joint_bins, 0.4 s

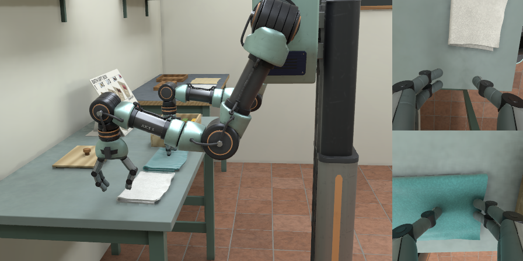R joints 11 23 86 23 -97 88, 473 -378 22, 0 1 -100, 1 -100 -1, 52, tips 0 -35 145, 12 34 146, -12 34 147. L joints 19 0 91 11 -110 4, 512 198 85, -1 -17 -98, -100 -1 1, 50, tips 0 34 146, 12 -33 147, -12 -33 147. Torso joints 800. Base. Camera 83 1461 563, 15 -96 -24, -99 -15 -2

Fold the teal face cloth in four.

128 127 126 127 130 127 104 128 129 128 128 126 128 128 127 128 128 128 127 128 128 128 101 128 128 128 128 128 128 128 128 128 128 128 128 128
